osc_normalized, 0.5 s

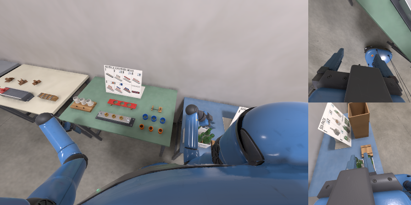R 273 -494 322, -39 -71 -59, -88 47 0, 26. L 521 482 252, 0 0 -100, 0 -100 0, 94. Base. Head -16 54. Camera 103 -19 988, 57 -17 -81, -28 -96 0

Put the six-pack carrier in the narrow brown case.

[0.000, 0.000, 0.000, 0.000, 0.000, 0.000, 0.46, 0.000, 0.000, 0.000, 0.000, 0.000, 0.000, -1.00, 0.077, 0.091, -0.025, 0.000, 0.000]
